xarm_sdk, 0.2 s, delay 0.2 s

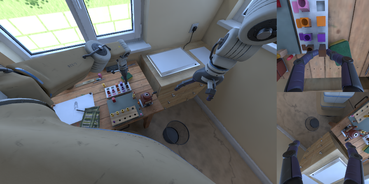R 390 -124 298, 0 0 -100, 0 100 0, 126, tips 0 -74 146, 0 74 147. L 505 317 65, 0 0 -100, 72 69 0, 15, tips 0 15 146, 0 -17 146. Base. Camera 84 27 669, 50 20 -84, 37 -93 0
right.set_servo_cartesian([390.3, -123.8, 297.7, -179.9, -0.1, 180.0])
right.set_gripper_position(850)
right.move_thumb(0.0, -74.4, 146.1)
right.move_index(0.0, 73.6, 146.7)
left.set_servo_cartesian([505.3, 316.9, 65.4, 179.8, -0.2, 133.6])
left.set_gripper_position(104)
left.move_thumb(0.0, 15.1, 145.5)
left.move_index(0.0, -16.9, 145.8)
base.move(0.0, 0.0, 0.0)

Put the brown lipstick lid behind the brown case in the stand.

right.set_servo_cartesian([390.5, -123.8, 297.6, -179.9, -0.1, 180.0])
left.set_servo_cartesian([505.8, 315.9, 64.1, 179.8, -0.1, 133.6])
left.set_gripper_position(6)
left.move_thumb(0.0, 3.1, 140.4)
left.move_index(0.0, 1.3, 138.3)
